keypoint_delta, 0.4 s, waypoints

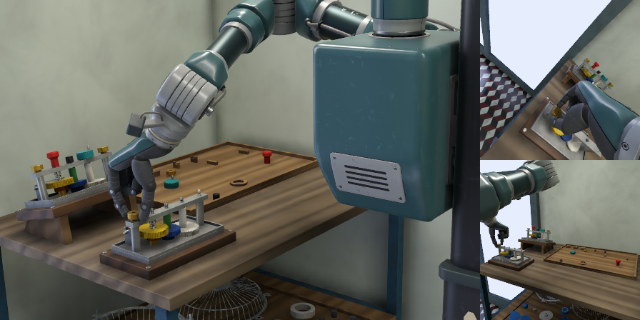R -183 423 1214, 0 100 0, -85 0 52, 12, tips 16 28 125, 15 66 126, 6 45 71, -10 41 64, -21 40 58. Camera 518, -1 27 96, 100 3 0

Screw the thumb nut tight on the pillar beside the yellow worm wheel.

R500500500492500505508500495t484508500i516494500m500500500r500500499l500500500
